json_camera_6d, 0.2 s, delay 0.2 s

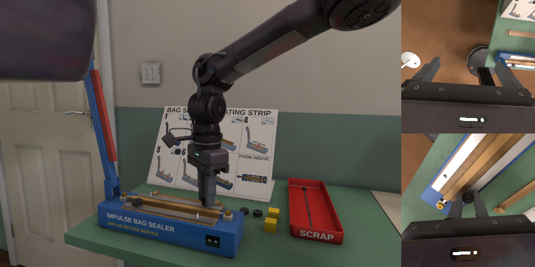R 14 149 585, 0 98 18, -47 -16 87, 22. L -387 -207 779, 0 98 18, 94 6 -33, 110. Base. Camera 341, 0 -98 -18
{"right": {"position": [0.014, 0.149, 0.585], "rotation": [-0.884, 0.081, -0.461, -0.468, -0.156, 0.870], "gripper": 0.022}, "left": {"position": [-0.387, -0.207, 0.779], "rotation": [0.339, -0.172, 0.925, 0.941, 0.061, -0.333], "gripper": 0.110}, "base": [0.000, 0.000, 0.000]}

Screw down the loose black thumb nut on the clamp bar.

{"right": {"position": [0.014, 0.148, 0.586], "rotation": [-0.895, 0.077, -0.440, -0.446, -0.156, 0.881], "gripper": 0.000}, "left": {"position": [-0.387, -0.207, 0.779], "rotation": [0.339, -0.173, 0.925, 0.941, 0.061, -0.333], "gripper": 0.110}, "base": [0.000, 0.000, 0.000]}
